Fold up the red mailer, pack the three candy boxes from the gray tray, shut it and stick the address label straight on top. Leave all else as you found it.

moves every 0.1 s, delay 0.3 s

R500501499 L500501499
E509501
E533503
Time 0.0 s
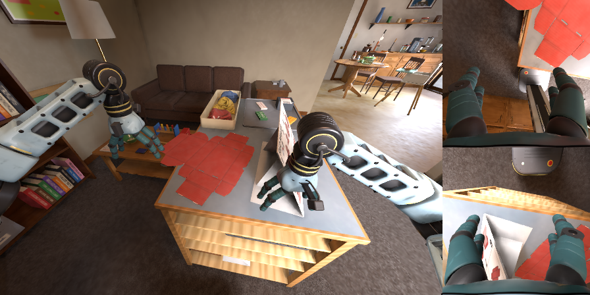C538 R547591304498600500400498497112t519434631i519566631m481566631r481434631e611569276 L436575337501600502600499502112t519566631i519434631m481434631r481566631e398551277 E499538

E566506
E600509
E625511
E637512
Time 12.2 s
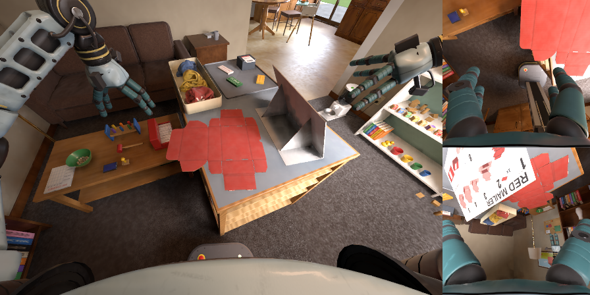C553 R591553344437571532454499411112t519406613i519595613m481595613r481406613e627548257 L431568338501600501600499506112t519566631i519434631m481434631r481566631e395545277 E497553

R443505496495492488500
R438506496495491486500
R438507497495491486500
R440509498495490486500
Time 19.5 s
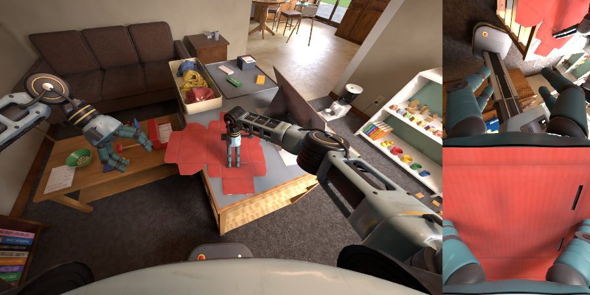C553 R515647354500600499505499400112t519405612i519595612m481595612r481405612e566573299 L438591308556581481576459551078t519546631i519452631m481452631r481548631e379555248 E497553

R495502482m500500499 L509527473489487483500t500495500i500504500m500504500r500495500
R494502482i500499501 L509528473489487484500t500495500i500504500m500504500r500495500
R494504482t499499499m500499500r500499499 L510527473490488484500t500495500i500505500m500505500r500495500
R494505483i500502498m500502498r500500499 L511527472490488484500t500495500i500505500m500505500r500495500
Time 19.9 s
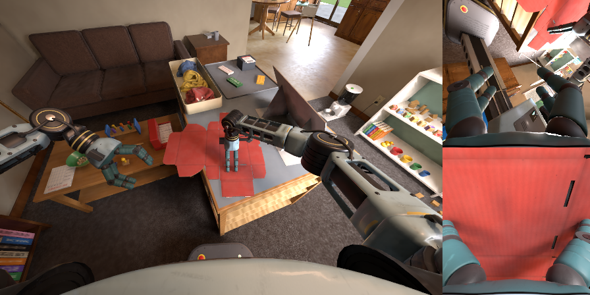C553 R513647349500600499505499400112t519405612i519595612m481596611r481405612e569574299 L441599298574565481558453566067t519540631i519456631m481456631r481543631e376554237 E497553

R494504483t499497498i500501499m500504497r500499500 L512526471490488483500t500495500i500505500m500505500r500495500
R494504482t500498498m500505496r500499499 L512526470489487483500t500495500i500505500m500505500r500495500
R494504482t500499499 L512526470489487484500t500495500i500505500m500505500r500495500
R494503482 L513527470489488484500t500495500i500505500m500505500r500495500
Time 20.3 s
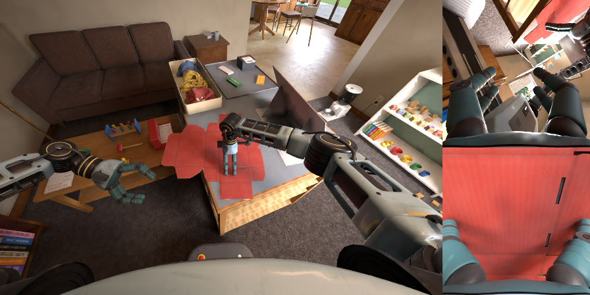C553 R511647344500600498505498400112t518407614i519594613m481591615r481406613e570575299 L445607290587548486539452579056t519534631i519461631m481461631r481538631e376551231 E497553

R494503482i500501499m500499501r500501501 L513529471490488484500t500495500i500505500m500505500r500495500
R494503482i500501499r500502501 L512530473490488484500t500495500i500505500m500505500r500495500
R495503483 L511532475489488484500t500494500i500505500m500505500r500495500
R495503483i500501499m500499501r500502501 L510533478489488484500t500494500i500505500m500505500r500495500
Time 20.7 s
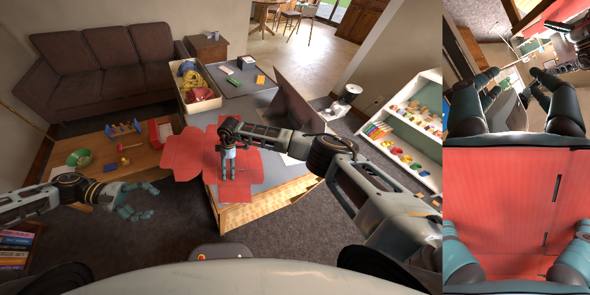C553 R509647339501600498505498400112t518405612i519594613m481596611r481404612e572575298 L450615280596528495518457589045t519528631i519467631m481467631r481532631e376551228 E497553

R495503482m500498501 L508536483489488484500t500494500i500506500m500506500r500494500
R494503482 L507539488490487484500t500494500i500506500m500506500r500494500
R494503483m500498501 L507543493490487484500t500494500i500506500m500506500r500494500e513546515
R495504486 L509549497489487485500t500494500i500506500m500506500r500494500
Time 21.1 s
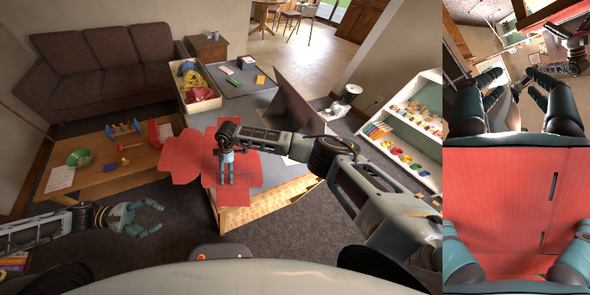C553 R507647334500600499505499400112t518405612i519595613m481596612r481407614e573576298 L453625272599509506498467594032t519521631i519472631m481472631r481527631e376558230 E497553

R497504490r500498498 L513555503489488485500t500494500i500506500m500506500r500494500
Rm500502498 L517562507489488484500t500494500i500506500m500506500r500494500
R500504496m500503497r500497497 L519560509490489485500t500494500i500506500m500506500r500494500
Ri500499500m500504496 L519552508492490488500t500494500i500506500m500506500r500494500
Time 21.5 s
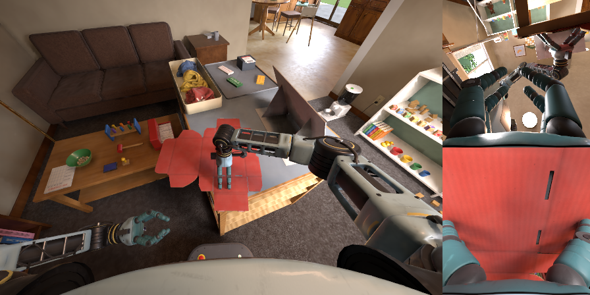C553 R505646329500600499504499400112t518405612i519595613m481592615r481408614e573576298 L456637270598491520478480596018t519513631i519479631m481479631r481520631e380573235 E497553

Ri500499500m500504496r500497497 L515537505494493493500i500506500m500506500r500494500
Rt500501500i500501499m500505495 L509521502i500506500m500506500r500494500
L504510501498498499500i500506500m500506500r500494500
Rm500506495 Li500506500m500506500r500494500
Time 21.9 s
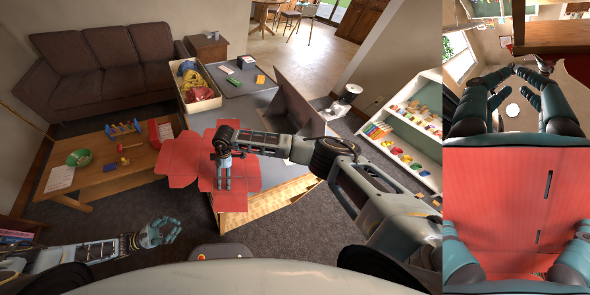C553 R504646327500600498504498400112t518405612i519594613m481592615r481407614e573576297 L461656273591477534465496594004t519506631i519486631m481486631r481513631e395596239 E497553

Rt500498498i500503498m500506495 Lt500498498i500505498m500504498r500496498
Rt500497497r500499499 Lt500491495i500514493m500513493r500487493
Rt500496497m500499501 Lt500484491i500524486m500523486r500477486
Lt500476484i500535474m500534475r500467475
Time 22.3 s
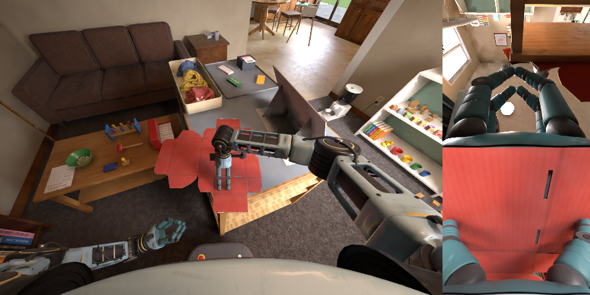C553 R504646328500600499504499400112t518408615i519594613m481594613r481406613e573576298 L463661273589475538461500592000t519505632i519491632m481492632r481507632e401601239 E497553

Rt500498498i500499501m500497503 Lt500477485m500533476
L501502500
Ri500498501m500497502
Rt500501500i500498501m500497502 Lr500468476
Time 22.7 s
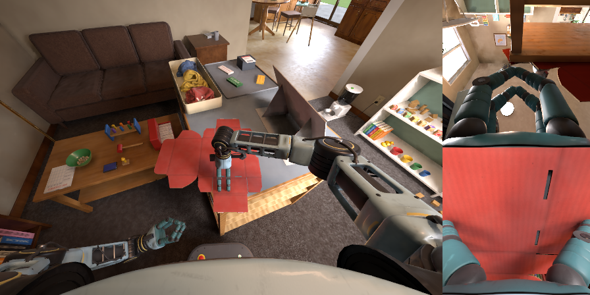C553 R504647327500600499505499400112t518404612i519596611m481597611r481405612e573576298 L463661274589476538461500592000t519503630i519493631m481495630r481505630e401601238 E497553

Rm500498502
hold
hold
Rt500496497 L502502508
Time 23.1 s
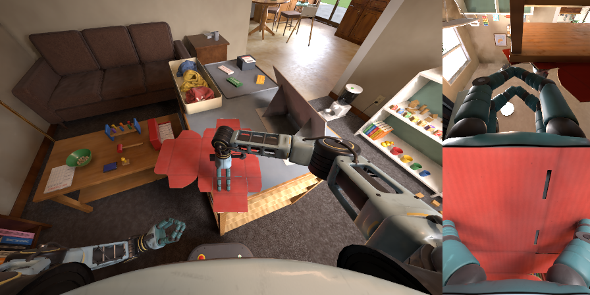C553 R504646327500600498505498400112t518407614i519593614m481593614r481405612e573576298 L463661274589476538461500592000t519502630i519493631m481495630r481504630e401602239 E497553

Ri500502498 L503502517500500501500
Rt501497497 L506501531500501502500
Rt500500499 L509501540499501502500
Rt500501500i500502497 L510501546499501502500e508499524
Rt499500500m500499500r500501500 L511500547499501503500
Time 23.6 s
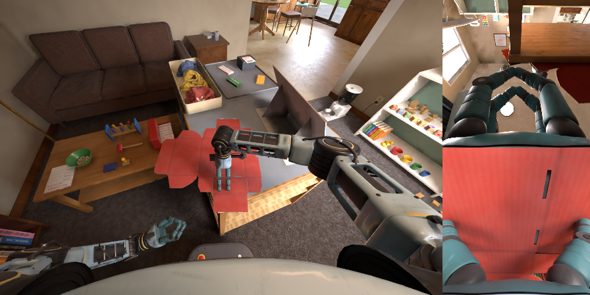C553 R504646327501600498505498400112t518404612i519593614m481594613r481405613e573576298 L463661276589476538461500592000t519502630i519493631m481495630r481504630e402602240 E497553

Ri500503497 L512500546499501503500
Rt500498498r500499499 L514499545499501503500
Ri500504496m500501499 L515499543499501503500
Ri500504496m500502498 L516499542499501503500
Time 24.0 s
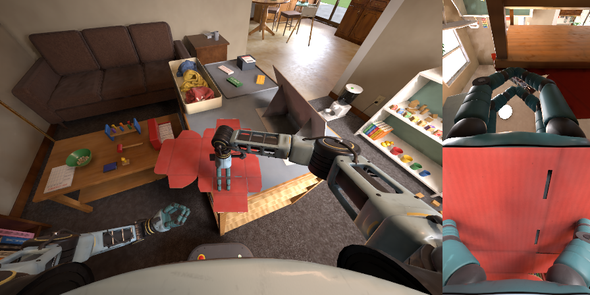C553 R504646327500600498505498400112t519407614i519592614m481594613r481406613e573576298 L466661290590478536463500593000t519502630i519493631m481495630r481504630e405602246 E497553

L516498540499501503500
Ri500504496m500502498 L517498539
Rr500498499 L518496538499500502500
Rm500503498 L518494536499500502500
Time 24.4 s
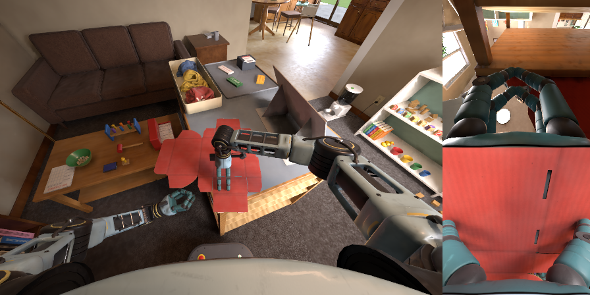C553 R504646327500600498505498400112t518406613i519593614m481593614r481406613e573576298 L470661304592481535464500593000t519502630i519493631m481495630r481504630e410603254 E497553

Rt500498498 L516490530
L513489522
Rr500501501 L508488512
L504488506500500501500
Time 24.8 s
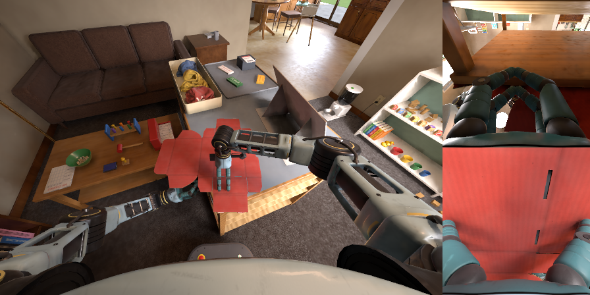C553 R504646327500600499505498400112t518406613i519595612m481594613r481404612e573576298 L476659317592483534465500594000t519502630i519493631m481495630r481504630e417603260 E497553

Ri500502498m500499500 L500488502499500503500
Rm500499501r500502501 L498488500498500506500e470480501
Ri500501499m500498501 L498487499497500508500
L499486498497500510500
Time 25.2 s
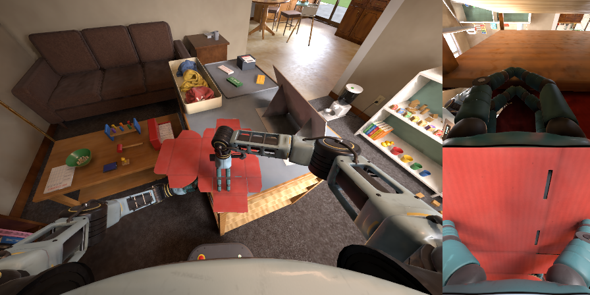C553 R504646327500600499505499400112t518406613i519595612m481596611r481404612e573576297 L479655323593484534465500594000t519502630i519493631m481495630r481504630e416601262 E497553

Ri500498501 L500485498496500510500
Ri500498502 L501484498496501511500
L503483498496501511500
Rr500499499 L504483498497501511500
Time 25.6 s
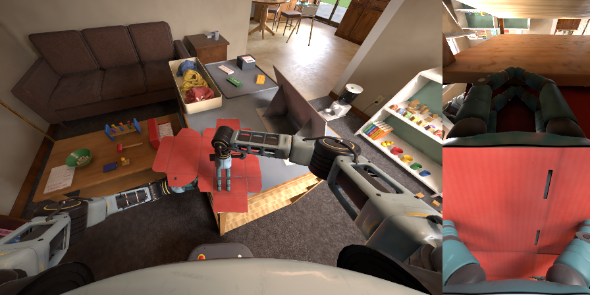C553 R504646327500600499505499400112t518406613i519597611m481594613r481407614e573576297 L479651323593493535465500594000t519502630i519493631m481495630r481504630e406595262 E497553

L506484499497500510500
Rm500501498 L507486499497500509500
Rm500502498r500499499 L506490499498501506500
hold
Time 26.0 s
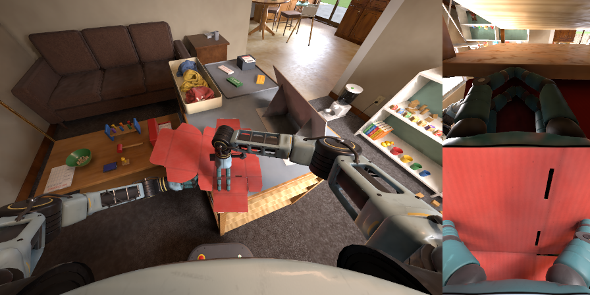C553 R504646327500600499505499400112t519406613i519595612m481593614r481407614e574576298 L479646322594507535465500594000t519502630i519493631m481495630r481505630e397587261 E497553

L503498499500501501500
Ri500499501m500502498
hold
hold
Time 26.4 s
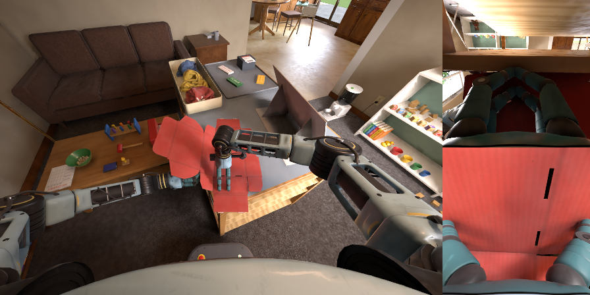C553 R504646327500600499505499400112t519405613i519595612m481594613r481406613e574576298 L480643322593515534465500594000t519502630i519493631m481495630r481505630e394582261 E497553

R501505499 L505497499499500503500
Ri500498501 L507494499498500506500
R501505499499500503500 L509491499497500508500
R501504499499500506500i500498501 L510490499497500508500
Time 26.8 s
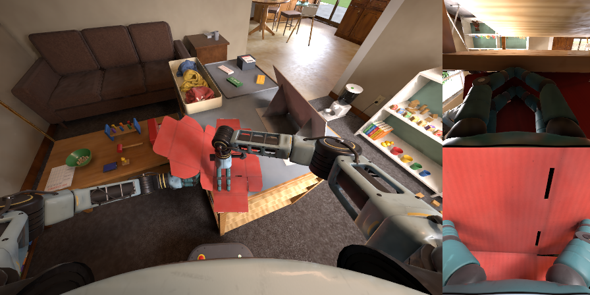C553 R504646327500600499505499400112t519405613i519595612m481595613r481406613e574576297 L480643322593516534465500594000t519502630i519493631m481495630r481505630e393582260 E497553

R501503500500500510500t500499499 L512490499497501508500i500534475
R501503500500500513500 L514490499497501509500
R501502500500500516500m500500499 L515491499497501509500
R501502500500500518500i500500499m500500499 L514492499497500509500
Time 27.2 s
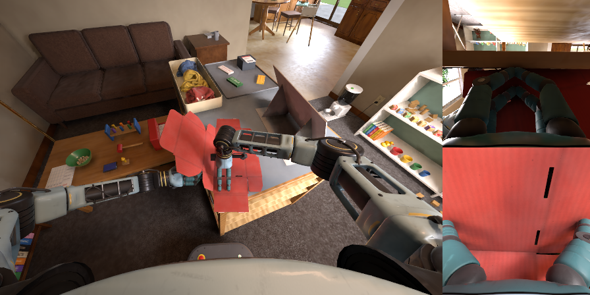C553 R504646327497600498505499400112t519405612i519594613m481594613r481405613e575577297 L482641322591525534465500594000t519503630i519493631m481495630r481505630e392578261 E497553

R501501500500500519500m500501499 L513493499497500509500
R501501499500500519500i500501499 L513494499497500509500
R501501499500500517500t500501501 L512495499497501509500
R500501499500500515500 L512497499497501508500
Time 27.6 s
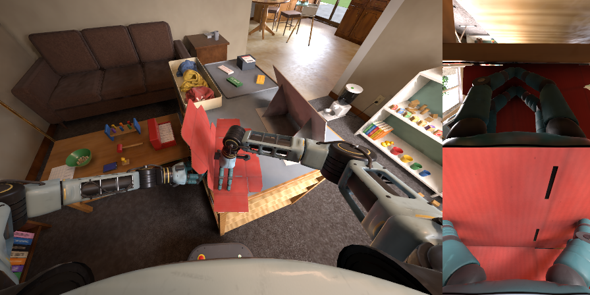C553 R504645327480598497505498400112t519404612i519593614m481590616r481406613e581578295 L485638322587536533465500594000t519503630i519493631m481495630r481505630e390573263 E497553

R500501499501500512500i500501499 L512497500498501508500
R500501499501501510500i500501499 L512498500498500508500
R500502499t499502502e507499497 L512499500498500508500
L511500499497500507500
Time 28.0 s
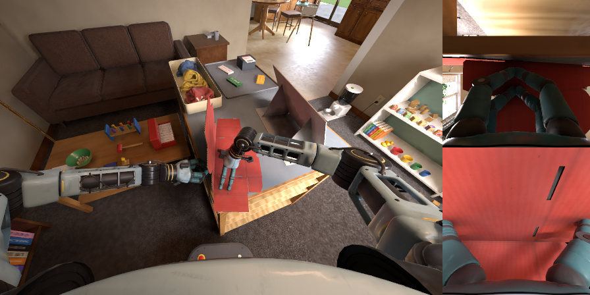C553 R504644327463593496506498400112t519404612i519594613m481593614r481406613e589580291 L488636321584545531465500594000t519503630i519493631m481495630r481505630e391568267 E497553

L510501500497500507500
R500502498500500501500 L510502500497500506500
Rt500502502 L508502500498500506500
L507502500499500505500
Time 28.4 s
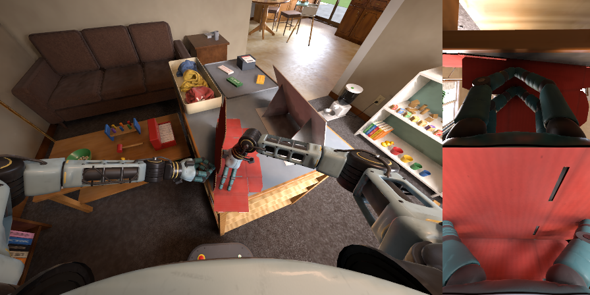C553 R504644327457590497505499400112t518405612i519595612m481593614r481406613e592580289 L491635321580553530465500594000t519503630i519493631m481495630r481505630e393563272 E497553

hold
R499503499t500503502 L503502500
hold
hold
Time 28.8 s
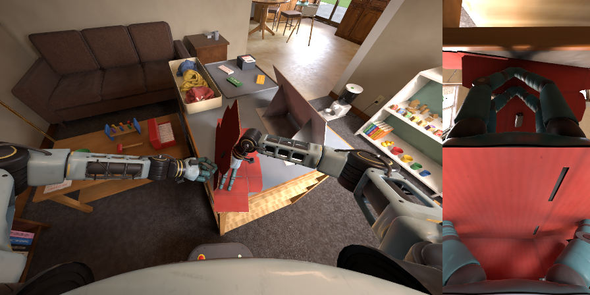C553 R504644327457590497505499400112t518405612i519595612m481593614r481406613e592580289 L493635321576558529465499594000t519503630i519493631m481495630r481505630e396558277 E497553

Ri500499501
Rt500499500
Rt501499499 L499503499
R500503498t501500500 L495503497500501499500
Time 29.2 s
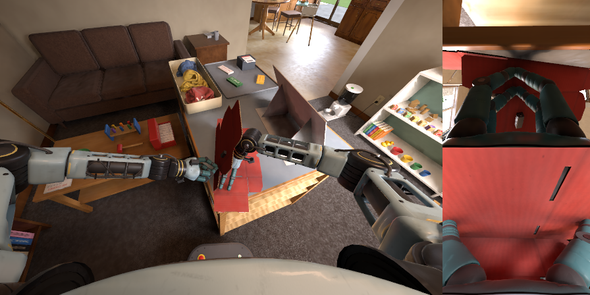C553 R504644328457590498505500400112t518408615i519595612m481593614r481406613e592580289 L493635321576559529465499594000t519503630i519493631m481495630r481505630e397558277 E497553

Rt501500500 L488504495501501497500
Ri500498502 L480504493502500495500
L475504491502500493500
L473504490503500493500
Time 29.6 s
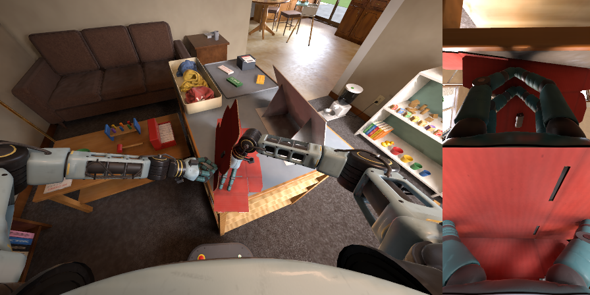C553 R503644327457590497505499400112t518406613i519595612m481593614r481406613e592580289 L492636321576558529465499594000t519503630i519493631m481495630r481505630e396558277 E497553

L472504490503500493500
Ri500497502 L472504490503500493500
L474503491502500493500
L479503492502500494500
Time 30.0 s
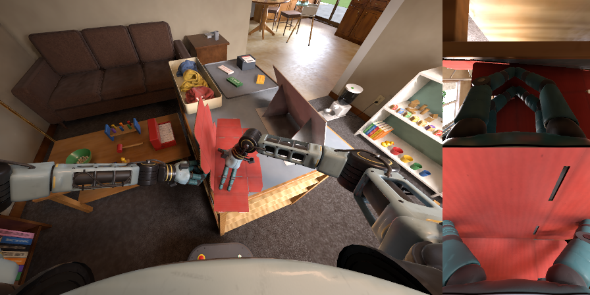C553 R504644327457590497505499400112t519405613i519595612m481593614r481406613e592580289 L485636318580552530465499594000t519503630i519493631m481495630r481505630e390562269 E497553

Rt500501501i500499501 L485502495
L492502497501500498500
Rt500502501
Ri500499501
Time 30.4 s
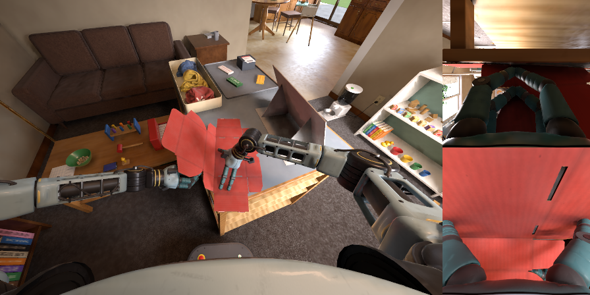C553 R504644327457590496506498400112t519405612i519593614m481593614r481406613e592580289 L476637316584545531465499594000t519503630i519493631m481495630r481505630e385564260 E497553

hold
hold
Rt501499499
Rt501498498
